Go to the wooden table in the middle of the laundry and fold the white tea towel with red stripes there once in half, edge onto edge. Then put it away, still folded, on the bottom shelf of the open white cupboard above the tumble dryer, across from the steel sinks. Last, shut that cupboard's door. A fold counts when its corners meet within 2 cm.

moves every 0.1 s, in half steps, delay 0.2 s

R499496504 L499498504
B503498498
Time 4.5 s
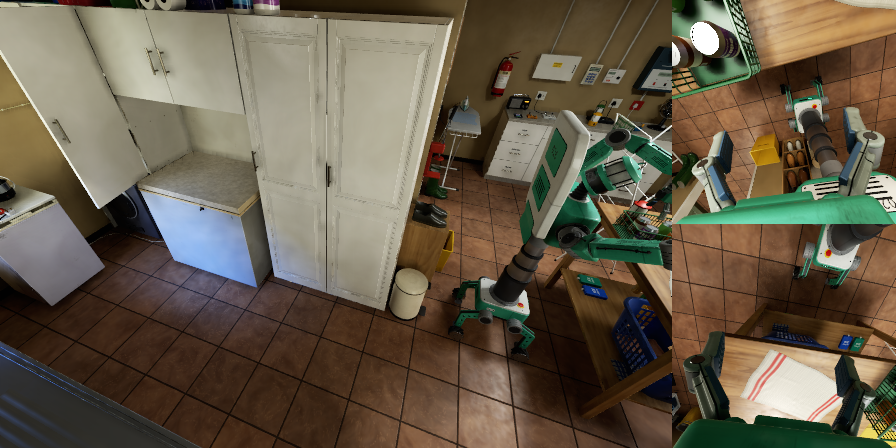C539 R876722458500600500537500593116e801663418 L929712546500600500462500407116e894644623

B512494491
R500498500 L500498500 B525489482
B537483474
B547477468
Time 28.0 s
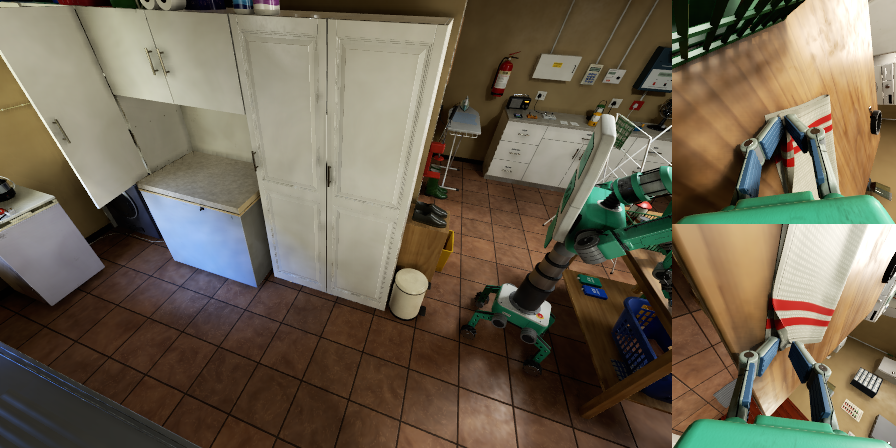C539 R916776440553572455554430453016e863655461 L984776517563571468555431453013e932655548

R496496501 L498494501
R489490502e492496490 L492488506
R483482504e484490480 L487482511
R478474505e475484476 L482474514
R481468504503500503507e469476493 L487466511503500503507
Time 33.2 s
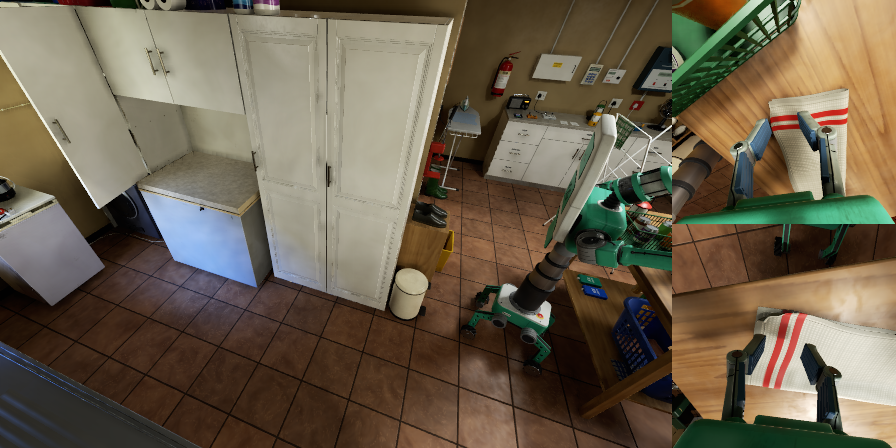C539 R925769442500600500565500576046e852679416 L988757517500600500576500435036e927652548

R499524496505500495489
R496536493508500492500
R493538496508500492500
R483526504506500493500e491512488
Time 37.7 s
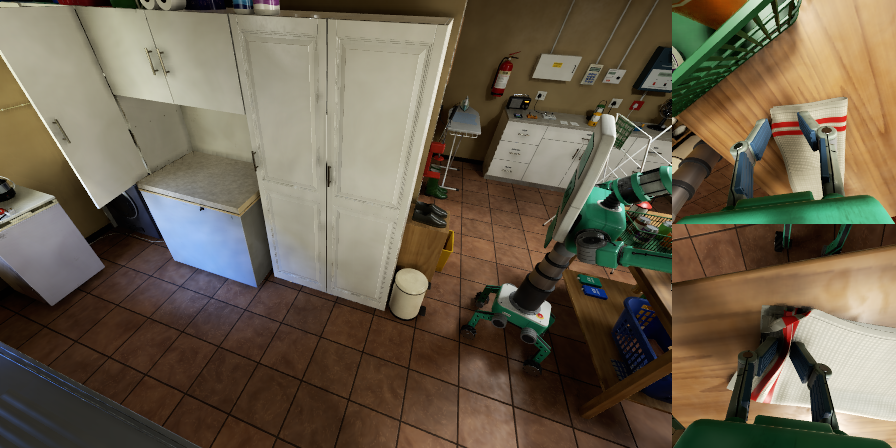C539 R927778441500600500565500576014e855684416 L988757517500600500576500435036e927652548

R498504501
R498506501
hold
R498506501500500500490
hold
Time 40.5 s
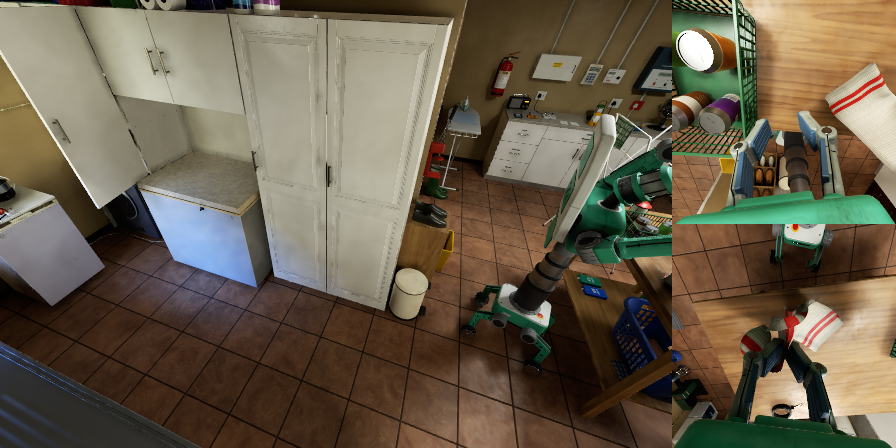C539 R923714461501600499563500577005e843656430 L975730526500600500492500400036e916635574

R479408538500498502500 L466504523500534500500
R479408538500496502500 L466504523500534500500
R481408539 L466504523500532502500
R481408539500498500500 L466506523500532502500
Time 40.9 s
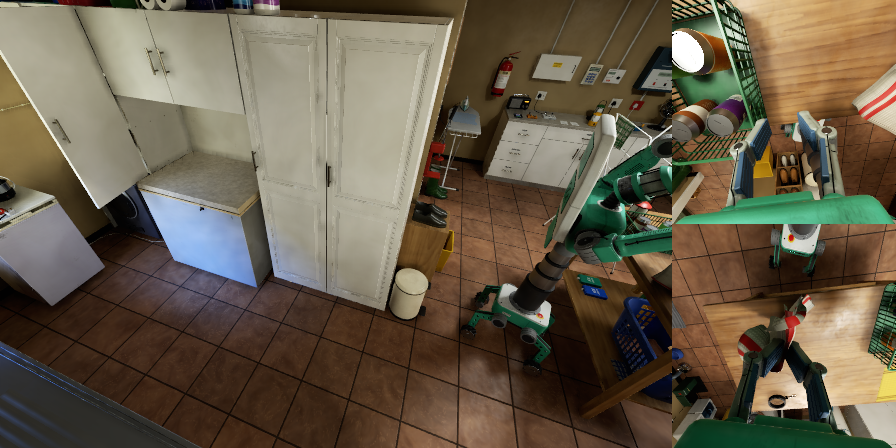C539 R919695469500600500562500578005e841650437 L968732530500600500469500405036e914633581

R481410537e502476546 L466506521500532500500
R482424531500498500500e502480542 L471504520500528500500
R486442523 L478502515500520500500
R491468512 L488500507500510500500
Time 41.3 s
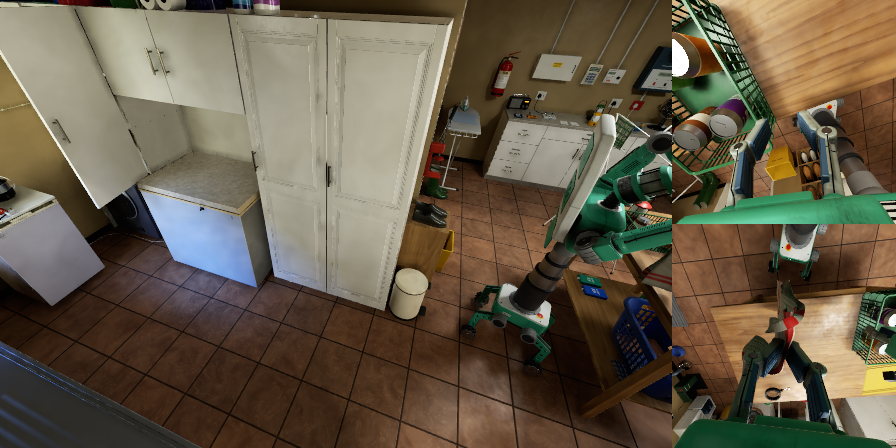C539 R916676477500600500561500579005e840645445 L962733535500600500447500415036e913632588

hold
L497496497
hold
hold
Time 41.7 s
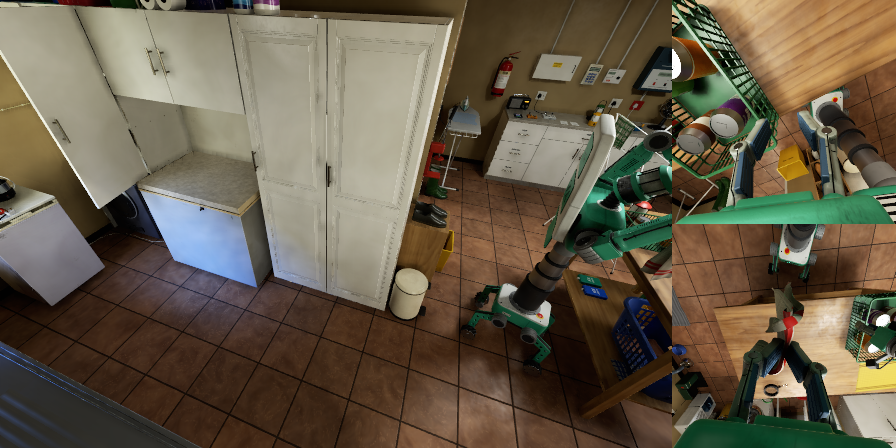C539 R914668480500600500560500580005e840643449 L959734537500600500440500420036e913632591

hold
hold
R494498499 L496496499
hold
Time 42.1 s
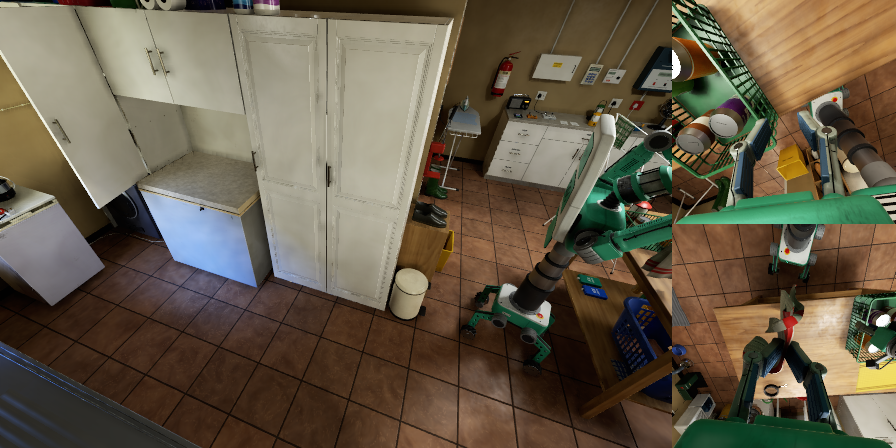C539 R914668480500600500560500580005e840643449 L959734537500600500440500420036e913632591

hold
hold
hold
hold
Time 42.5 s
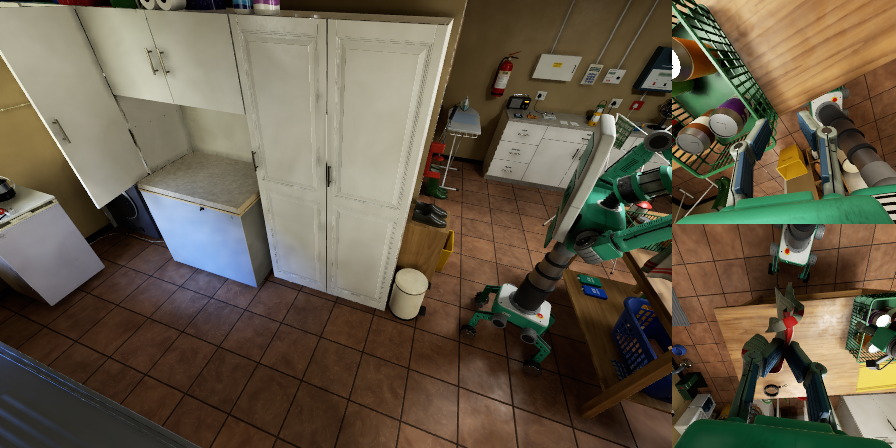C539 R914669480500600500560500580005e840643449 L959734537500600500440500420036e913632591

hold
hold
hold
hold
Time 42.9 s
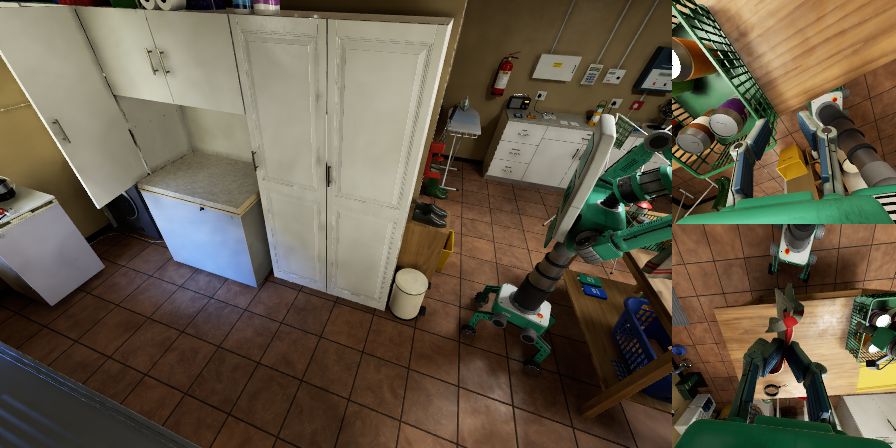C539 R914668480500600500560500580005e840643449 L959734537500600500440500420036e913632591

hold
hold
hold
hold
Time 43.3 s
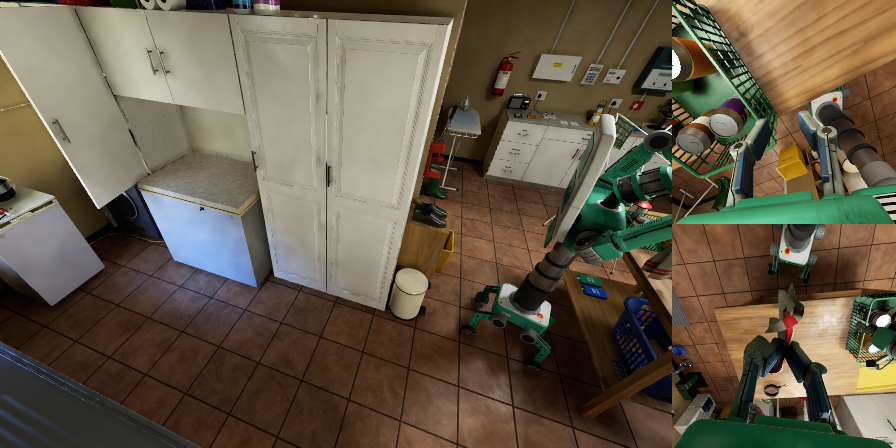C539 R914669480500600500560500580005e840643449 L959734537500600500440500420036e913632591

hold
hold
hold
hold
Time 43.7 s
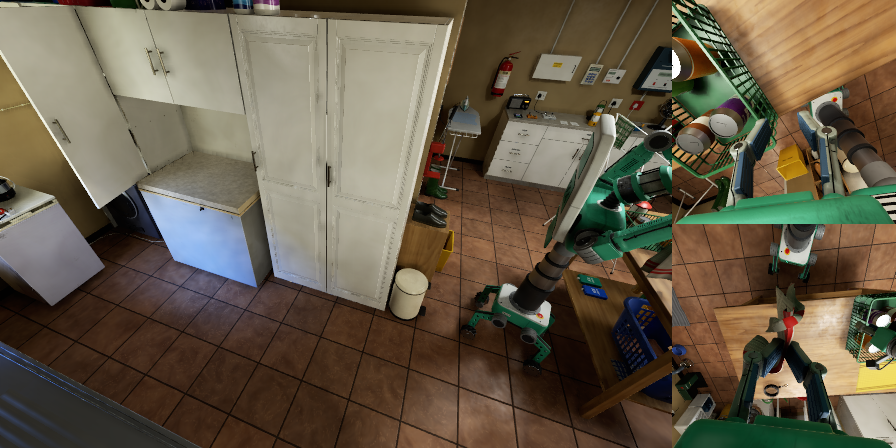C539 R914669480500600500560500580005e840643449 L959734537500600500440500420036e913632591

hold
hold
hold
hold
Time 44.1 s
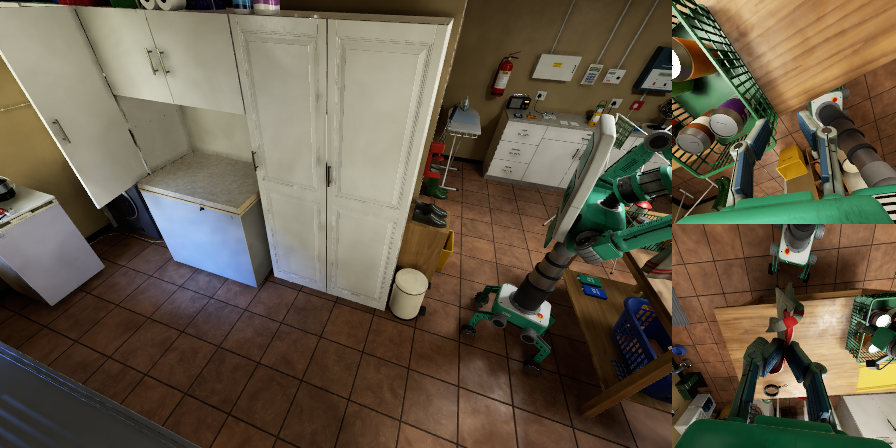C539 R914669480500600500560500580005e840643449 L959734537500600500440500420036e913632591

hold
hold
hold
hold
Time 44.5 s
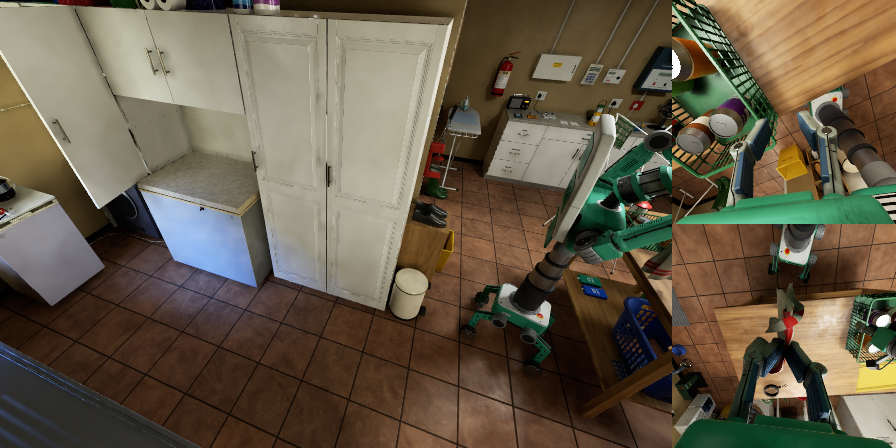C539 R914669480500600500560500580005e840643449 L959734537500600500440500420036e913632591

hold
hold
hold
hold
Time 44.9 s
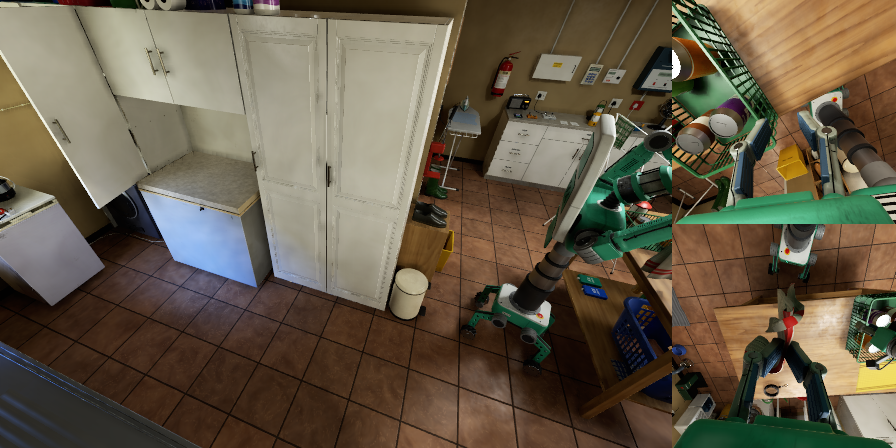C539 R914669480500600500560500580005e840643449 L959734537500600500440500420036e913632591

hold
hold
hold
B500499499
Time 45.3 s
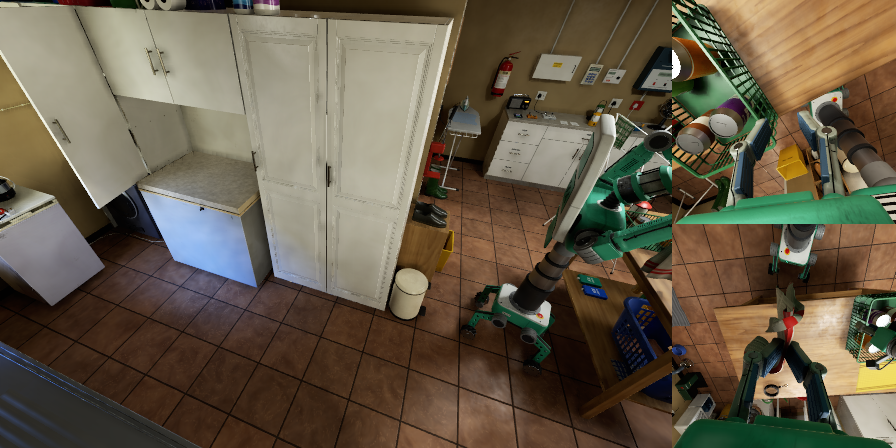C539 R914669480500600500560500580005e840643449 L959734537500600500440500420036e913632591

B501494496
B503485489
B504474482
R489498485 B506464474
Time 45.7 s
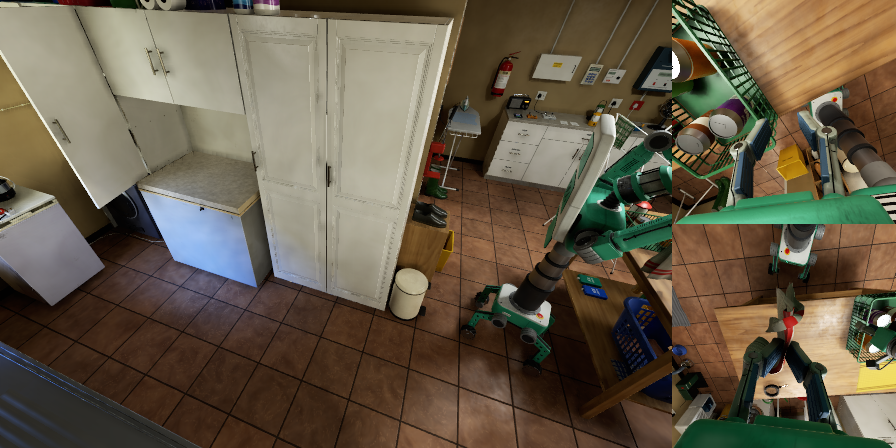C539 R914668479500600500561500579005e839643448 L959734536500600500440499420036e913632590

B507454468
B508446462
B509440457
B510436453
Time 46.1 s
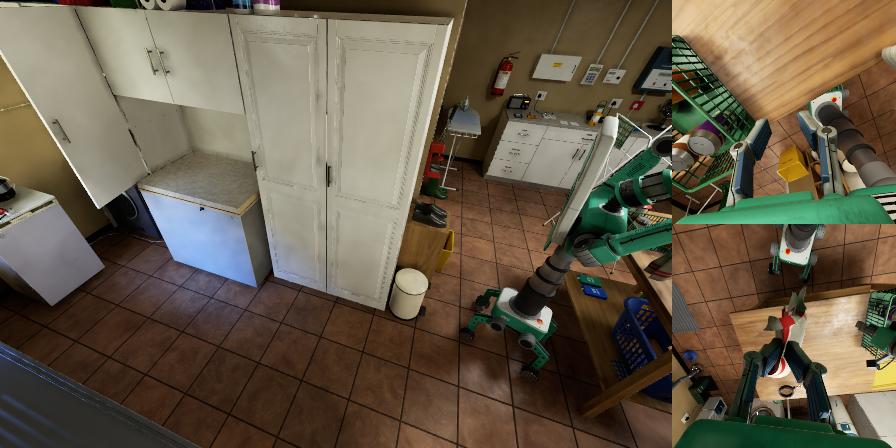C539 R903668462500600500566501575005e824643435 L952734516499600500434499425036e909632571

B510433450
B510430448
B510429448
B510430450
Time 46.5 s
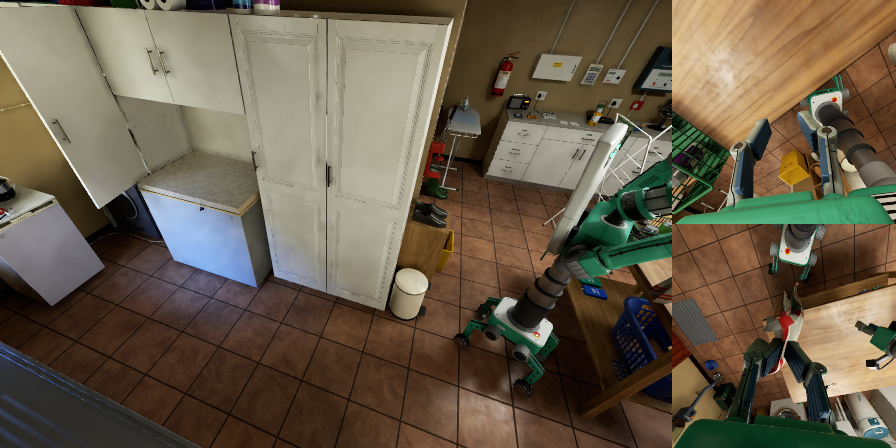C539 R878669430500600500575500566005e798643415 L933734477500600500425500434036e899632539

B509433451
B509438455
B508444459
B507451464
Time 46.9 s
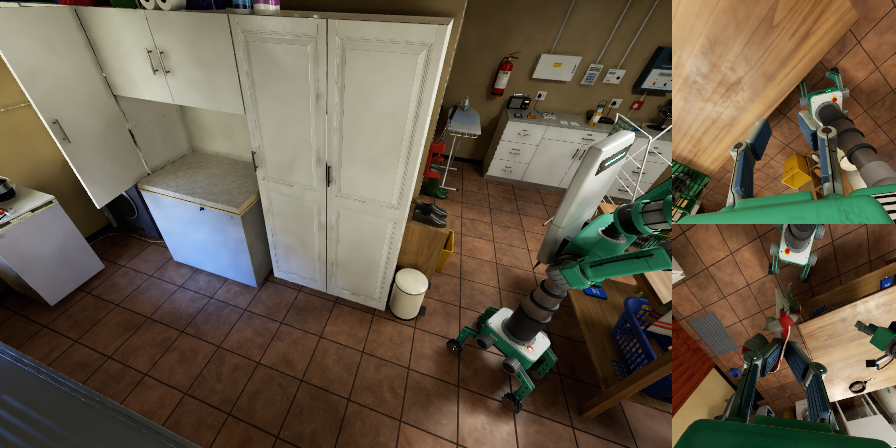C539 R846669401500600500584500554005e766643398 L908734439500600500416500446036e884632506

B506460470
B505470478
B504480485
B502490493
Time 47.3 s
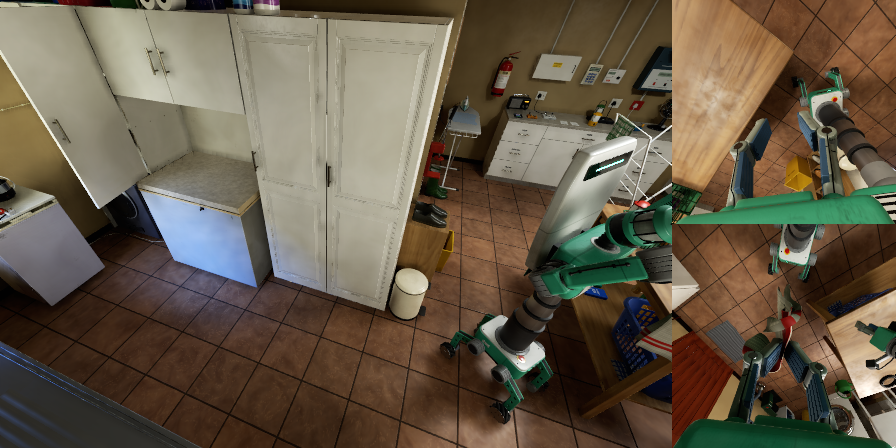C539 R820669382501600500589499545005e742643389 L886733414500600501411501455036e870632484

B502497495
B503498491
B507494482
B511490473
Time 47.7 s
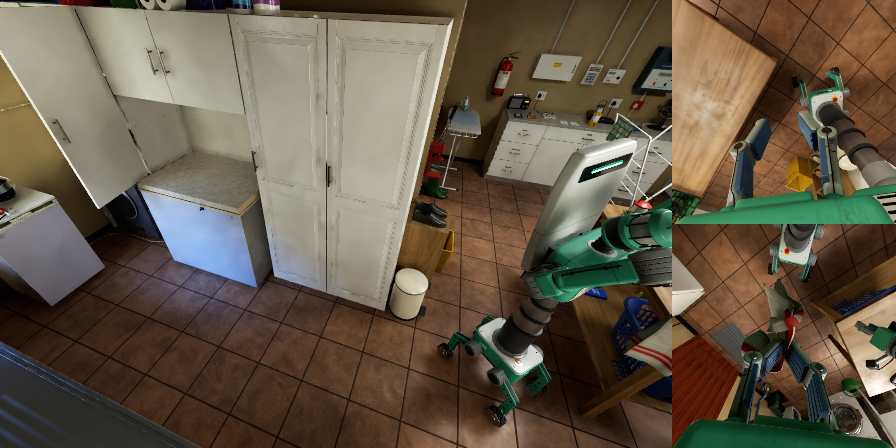C539 R814669378500600500591500542005e736643387 L881733408500600500409500458036e867632478

B514487464
B516484456
B519482449
B522480442
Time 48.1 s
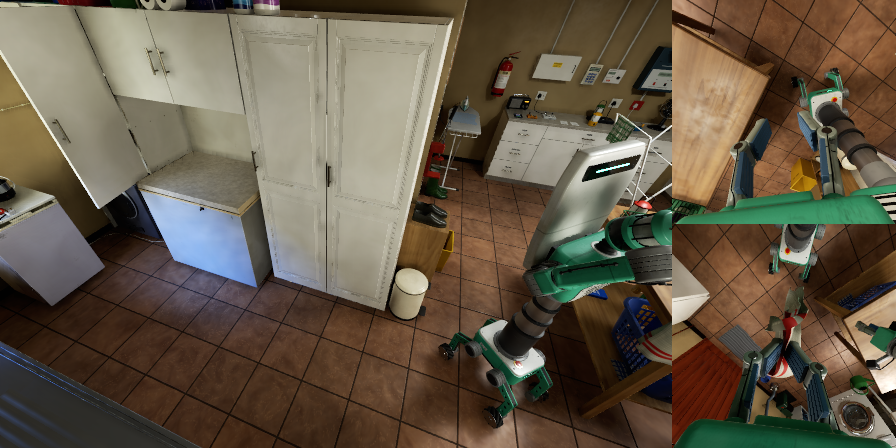C539 R808669372499600500593501536005e728643385 L876734396499600500407499464036e865632466

B525479436
B527476430
B528474424
B529472420
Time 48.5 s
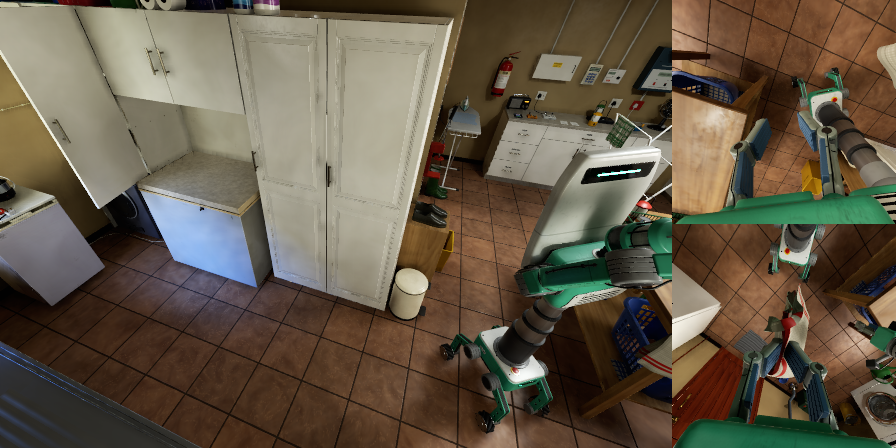C539 R787668357500600500598500520005e710643383 L858734370500600500402500480036e859632441

B530471417
B531470415
B532469413
B532469413
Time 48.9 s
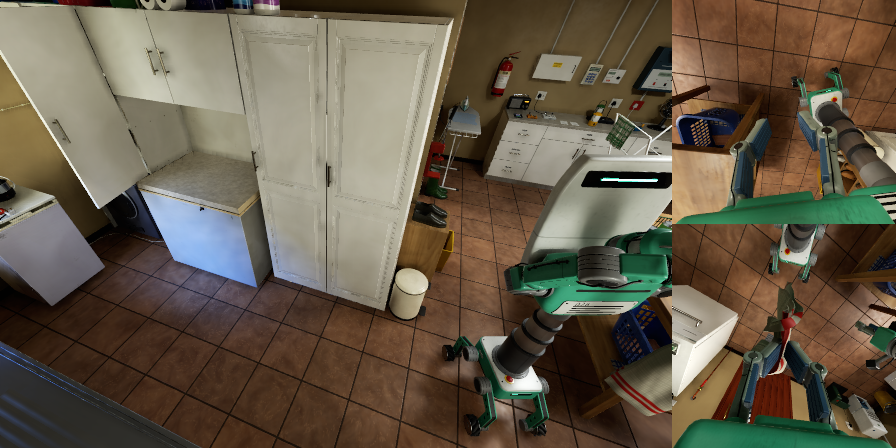C539 R756669342500600500600500497005e687643385 L829734339500600500400500502036e846632408

B532470414
B531470414
B531471416
B530471419
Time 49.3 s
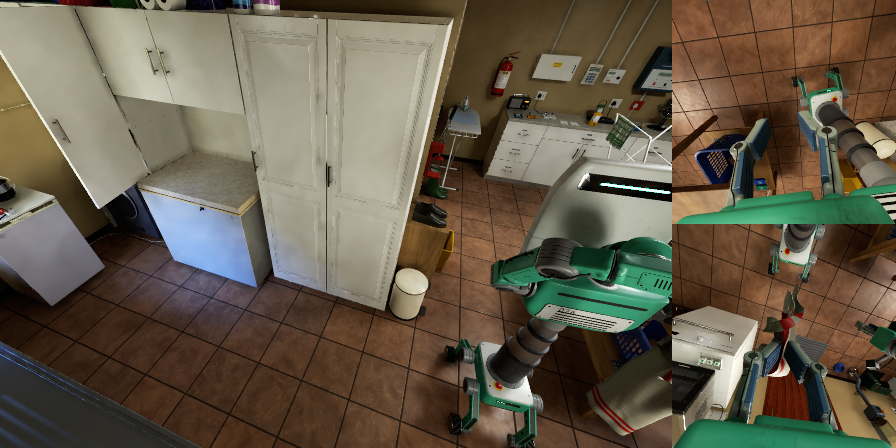C539 R719669334500600500596500473005e663643393 L788734313500600501404500527036e822632376

B528473424
B526475428
B525477433
B523479439
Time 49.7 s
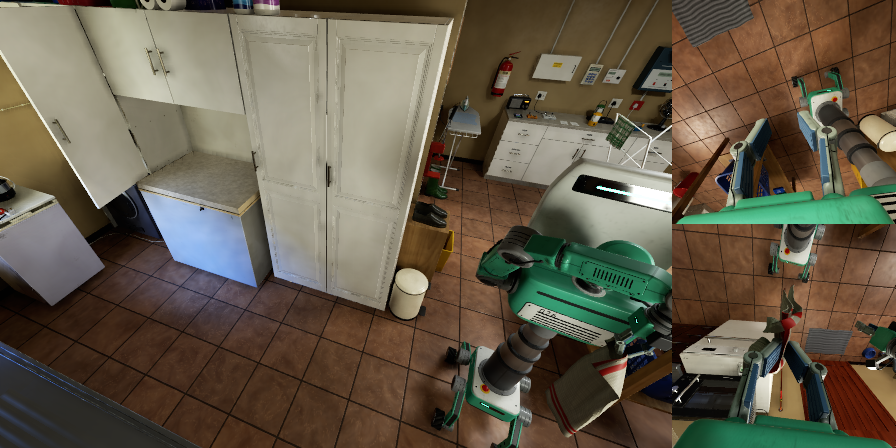C539 R683669336500600500587500451005e643643406 L746734299500600501413500549036e793632352

B520482447
B517484454
B515487461
B512490469
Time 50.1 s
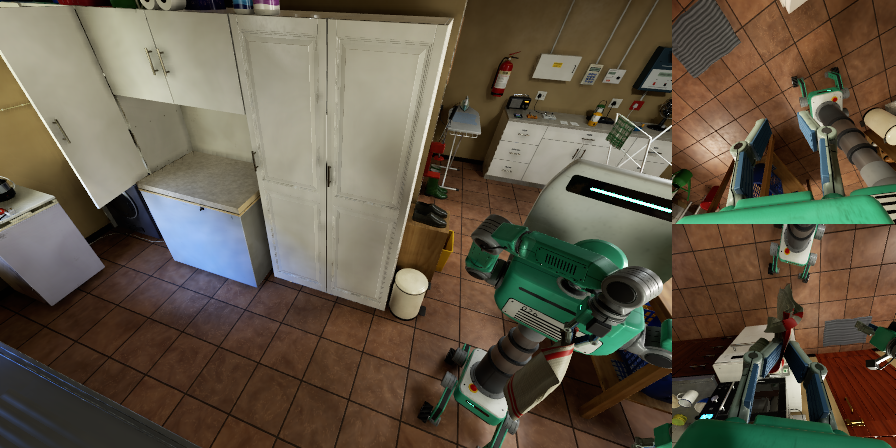C539 R657669343500600500577500436005e630643418 L712734295500600500423500563036e769632339

B508493478
B505495487
L506498501 B502498494
B504499493
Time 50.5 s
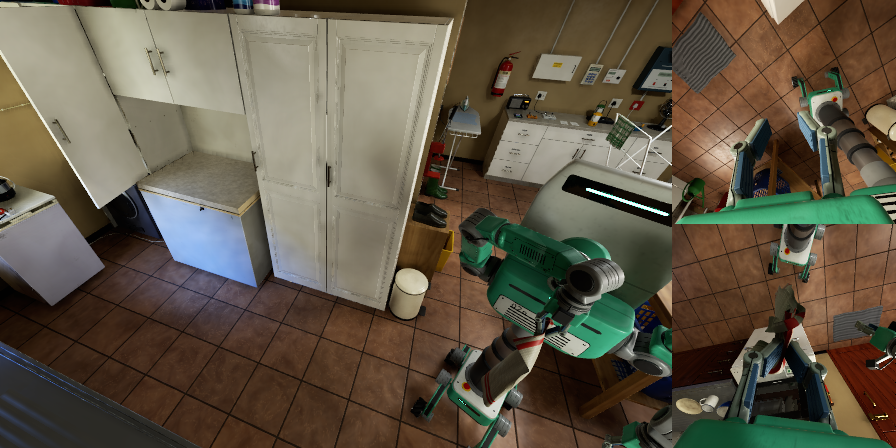C539 R644669349500600500571500429005e624643426 L694734296500600500429500570036e755632334

B510498486
B517495476
B523492467
B529490457
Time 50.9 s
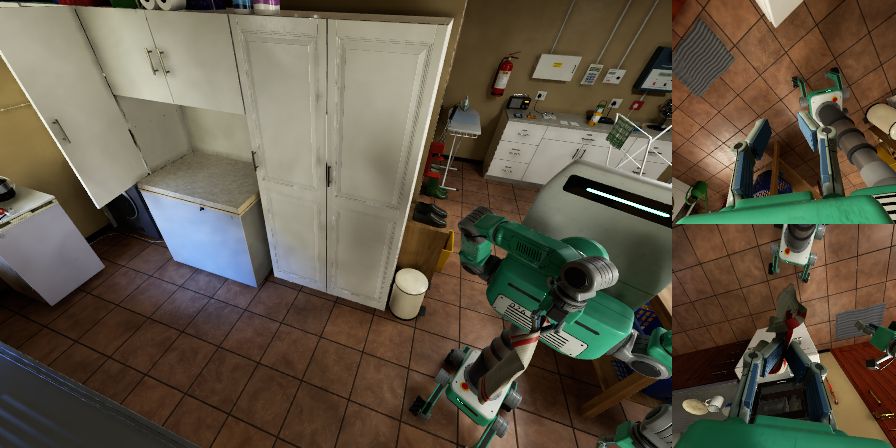C539 R641668350500600500569500427005e622643427 L690733296500600500431500572036e750632332

B534488449
B540486441
B544484435
B548483428
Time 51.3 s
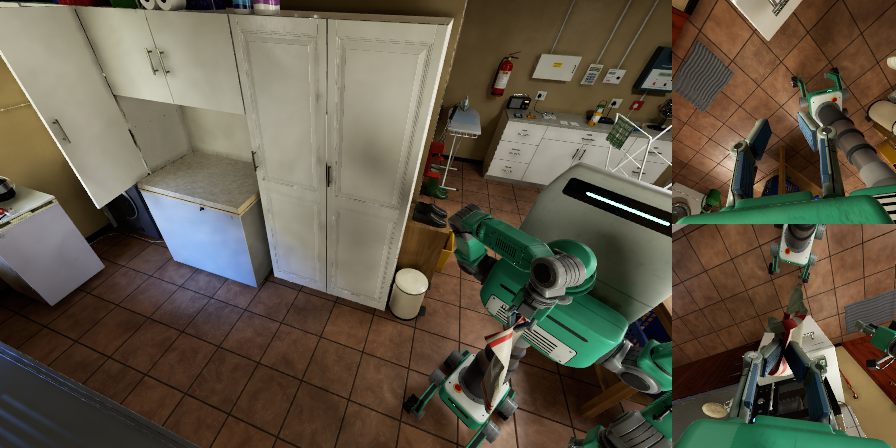C539 R623668353500600500560500420005e613643433 L665734294500600500440500580036e729632323

B551482423
B554481419
B555479416
B556479415
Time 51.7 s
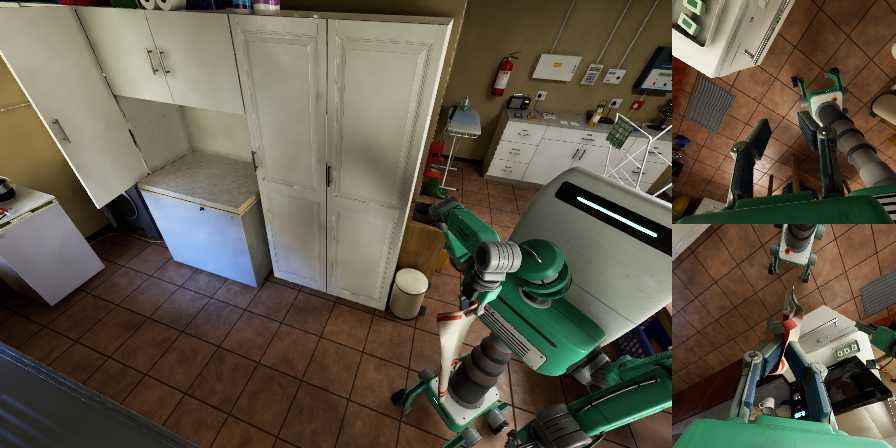C539 R594669365500600500543500410005e601643446 L624734299500600500457500590036e692632315

B557479414
B557479415
B555479416
B553480419
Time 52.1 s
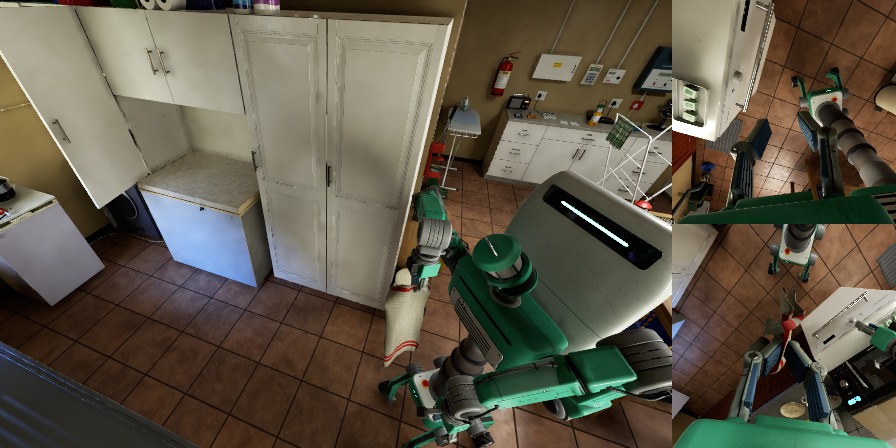C539 R563669386500600500519500402005e589643463 L576734315500600500480500598036e646632314

B550481424
B548483429
B544485434
B539486441
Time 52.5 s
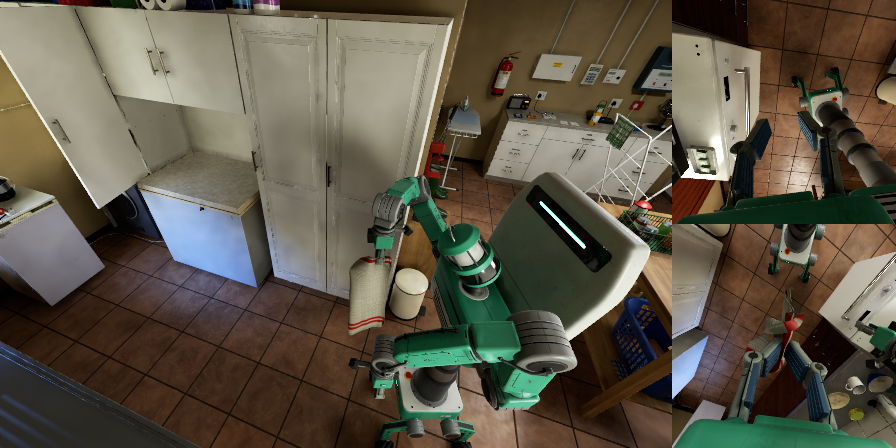C539 R539669414500600500496500400005e582643482 L535734341501600500504500600036e604632323

B534488449
B529491458
B523493466
B516495475
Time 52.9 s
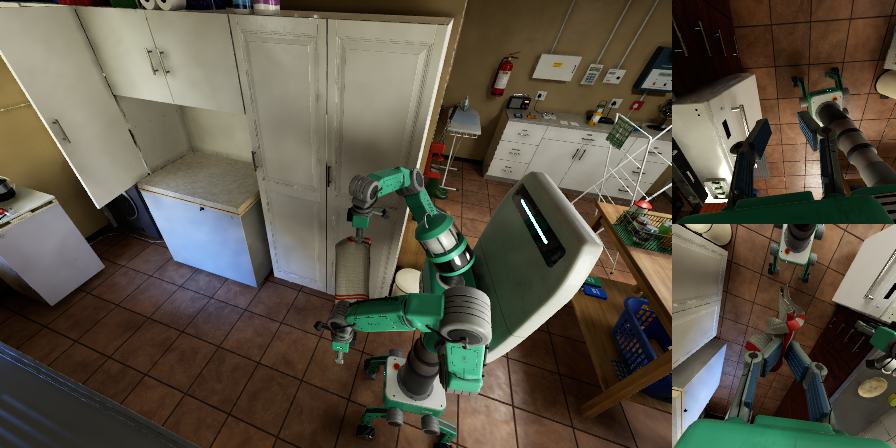C539 R525669437500600500479500402005e580643496 L509734366501600500521500598036e574632337

B509497485
B504499494
B505500500
B510500502
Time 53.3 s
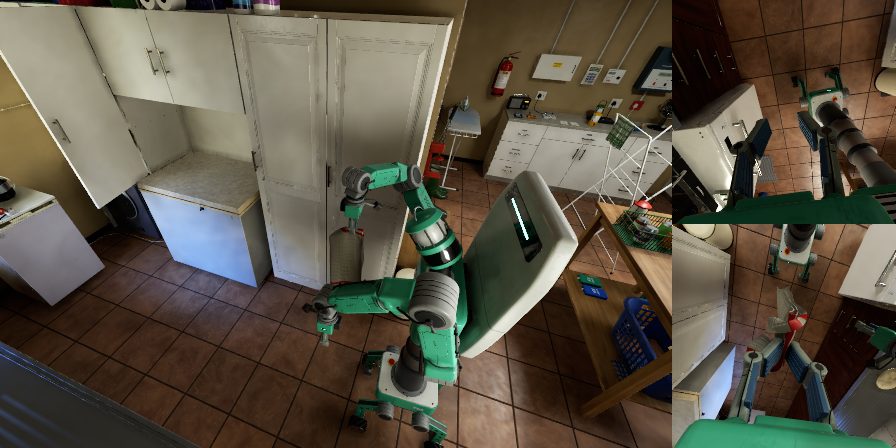C539 R521669448500600500472500404005e580643502 L499734379500600500528500596036e561632344

B516500502
B522500502
B529501502
B536501503
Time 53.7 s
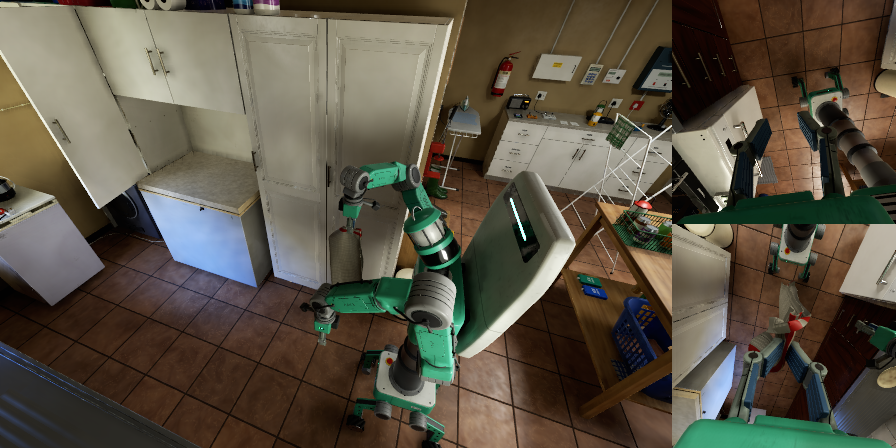C539 R518668448500600500472500404005e576643503 L496734379500600500528500596036e557632345

B541501503
B546501504
B552502504
B557502505
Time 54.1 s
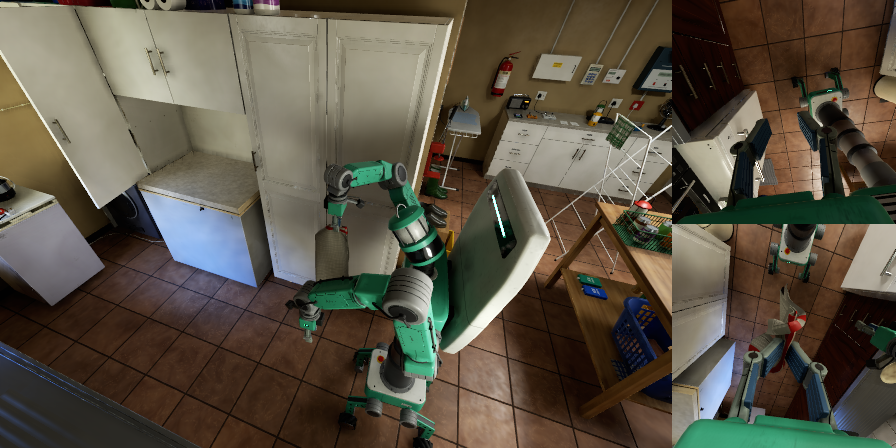C539 R504668452500600500472500404005e562643507 L483734382500600500527500596036e544632348

B561502505
B565502505
B568502505
B571502506
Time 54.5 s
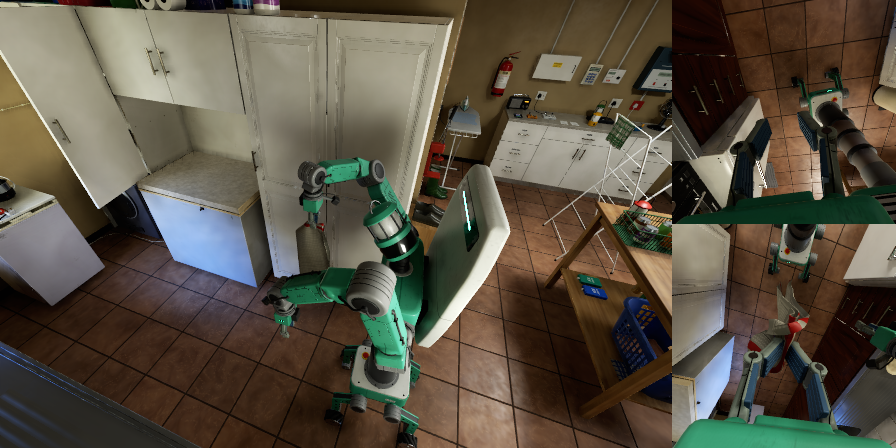C539 R481669456500600500474500404005e538643512 L461734386500600500526500597036e523632353

B573502506
B575503506
B576503506
B578503506
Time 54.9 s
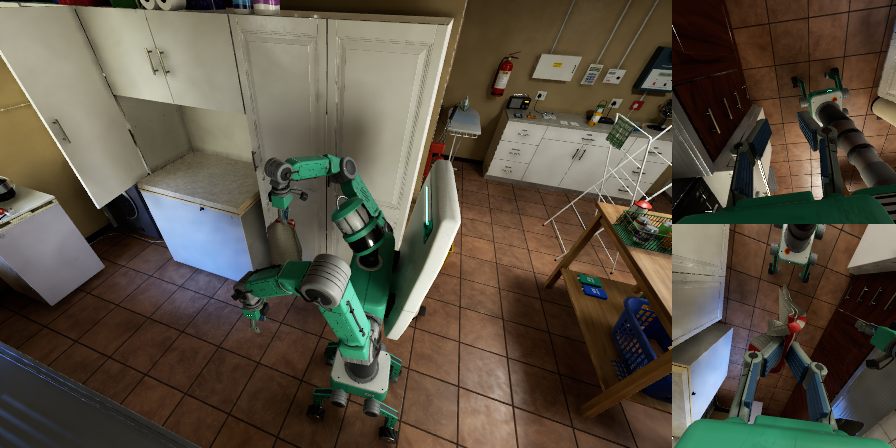C539 R452669461500600500475500403005e509643518 L433734391500600500525500597036e496632359

B578502506
B577502506
B576502506
B575502506
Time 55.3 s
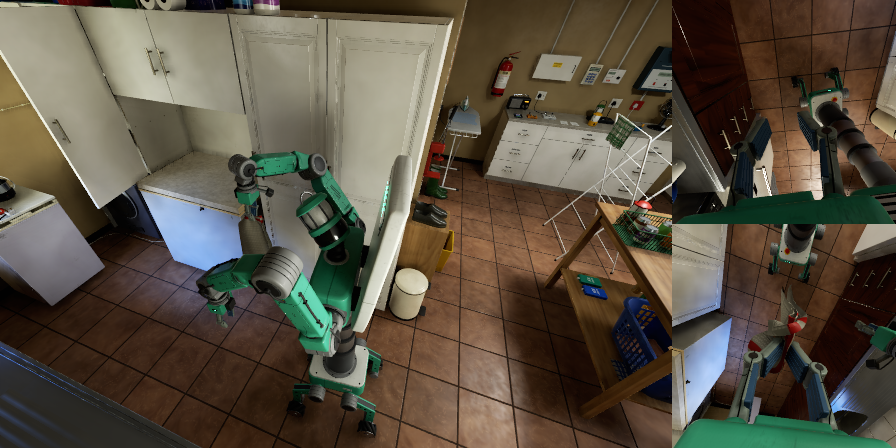C539 R420669466500600500477500403005e476643524 L402734396500600500523500597036e466632364

B573502506
B569502506
R506496501 B567502505
B563502505
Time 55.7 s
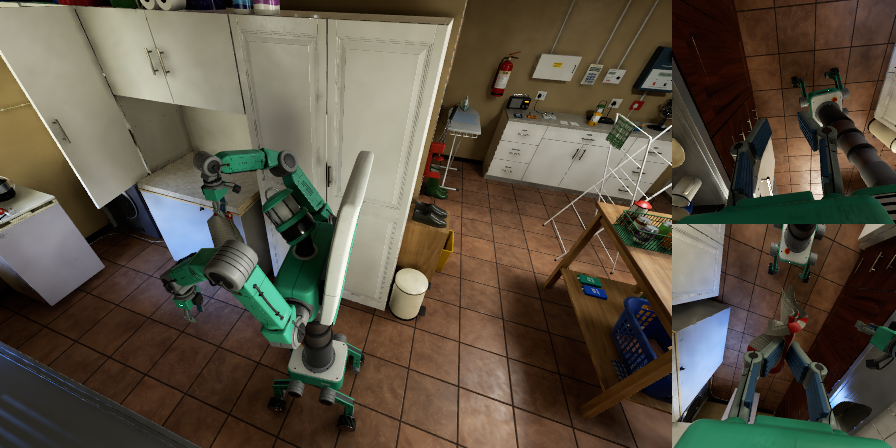C539 R389669471500600500479500402005e444643529 L373734400500600500521500598036e437632370

B559502505
B555502504
B550502504
B545501504
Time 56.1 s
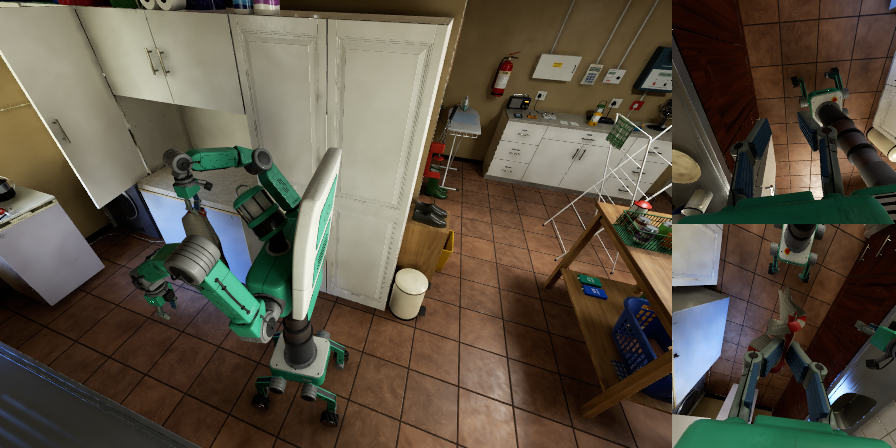C539 R363669474500600500480500402005e417643533 L347734403500600500520500598036e412632374

B539501503
B533501502
B527501502
B521500502
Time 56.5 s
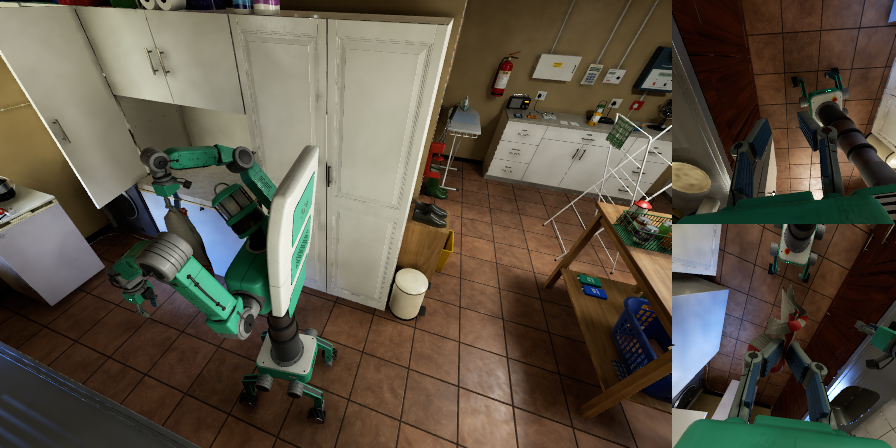C539 R344669476500600500481500402005e397643536 L329734405500600500519500598036e394632376

B514500501
B507500501
B504501500
B505501499
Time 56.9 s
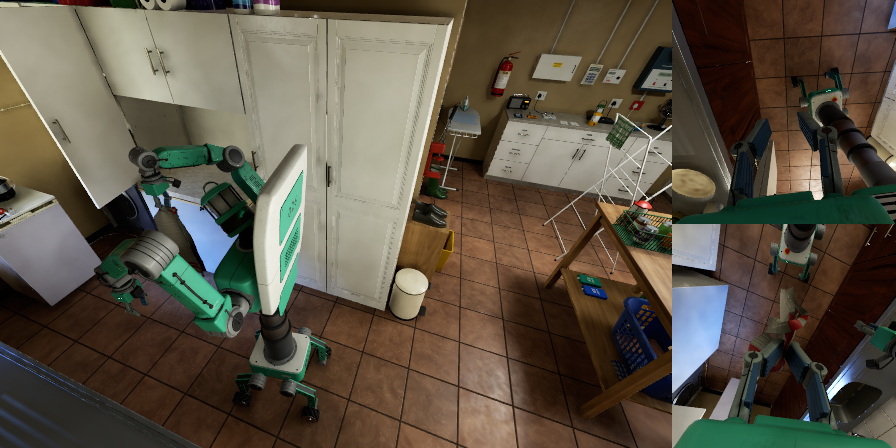C539 R335669477500600500482500402005e388643537 L320734406500600500518500598036e386632378

B511501498
B518502498
B524503497
B530503496
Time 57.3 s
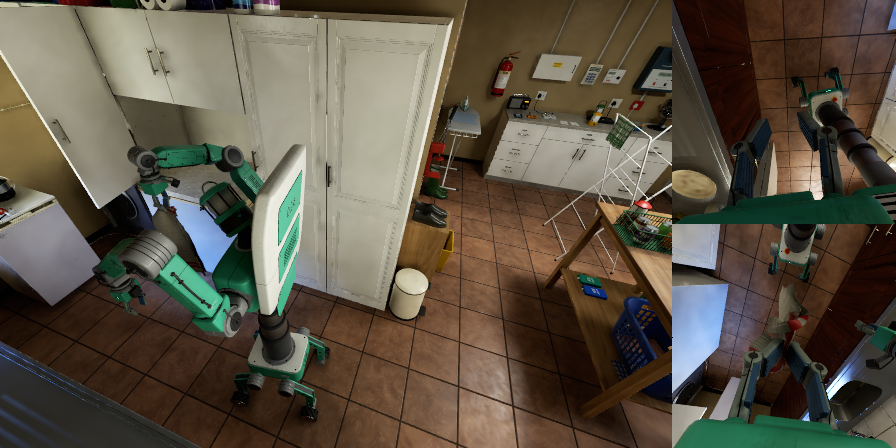C539 R333668477500600500481500402005e385643538 L318733406500600500518500598036e383632378

B536503495
B542504495
B547505494
B552506493
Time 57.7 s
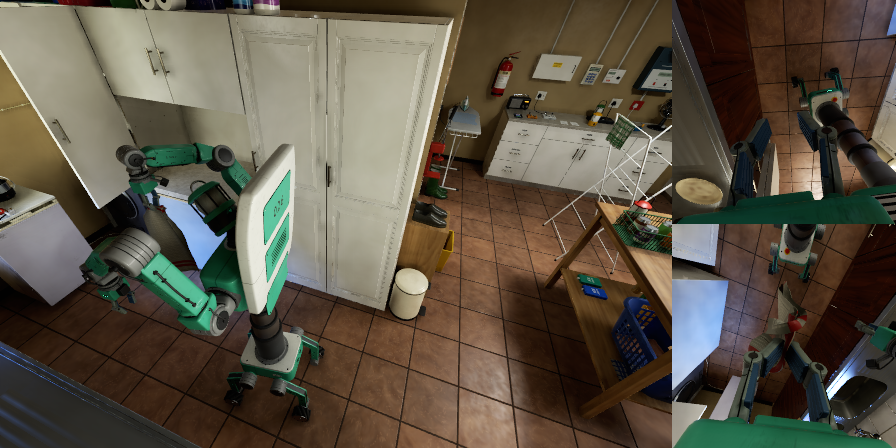C539 R321668479500600500480500402005e374643539 L305734408500600500519500598036e370632379

B556506492
B561506492
B564506492
B568507491
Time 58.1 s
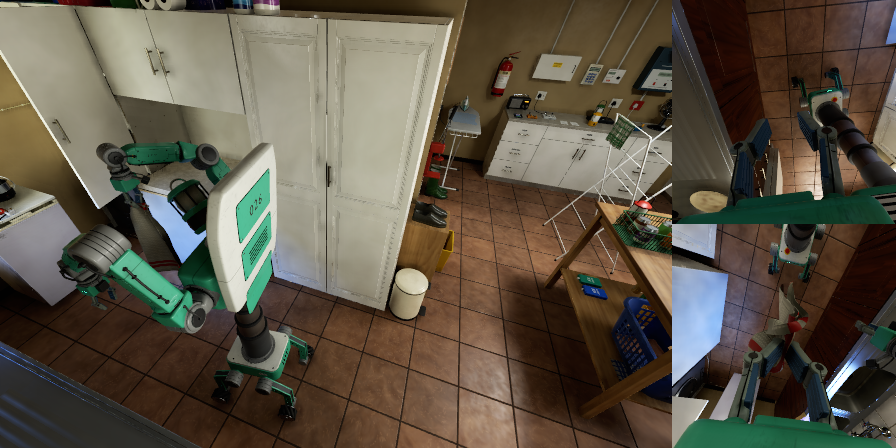C539 R300668483500600500478500402005e355643542 L283734412500600500521500598036e347632382

B571507490
B573508490
B575508490
B576508490
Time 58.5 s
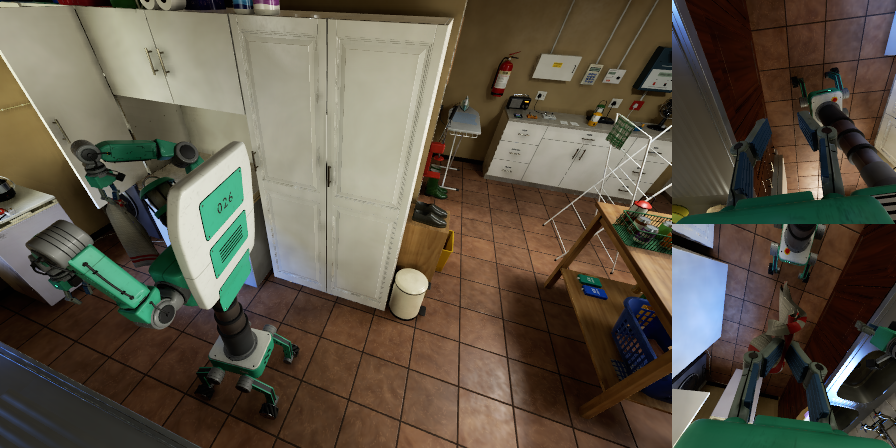C539 R273668489500600500476500403005e329643546 L255734418500600500524500597036e318632387

B577507490
B577508490
B577508490
B576508490
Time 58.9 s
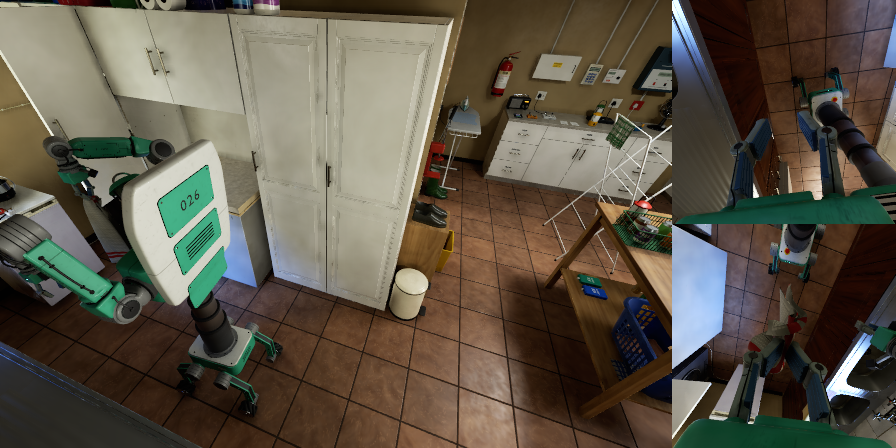C539 R243668495500600500473500404005e301643551 L222734426500600500527500596036e284632393

B575507490
B573507490
B571507491
B569507491
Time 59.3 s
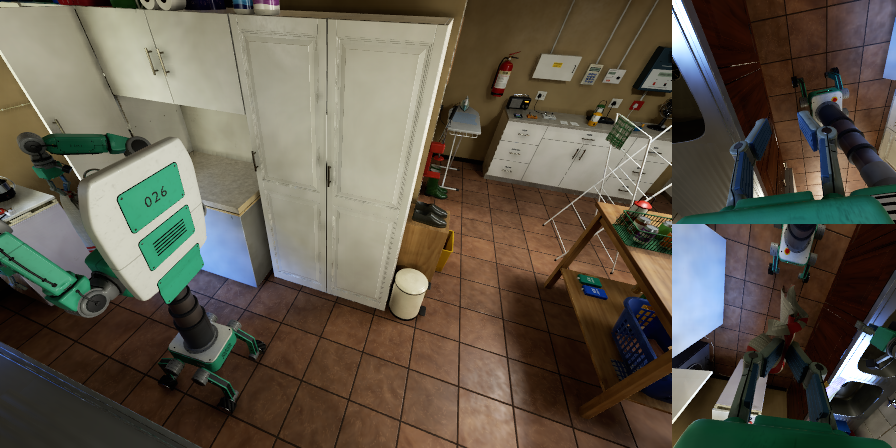C539 R212669504500600500470500405005e272643558 L190734435500600500529500596036e251632399

B565507491
B561506492
B557506492
B553505493
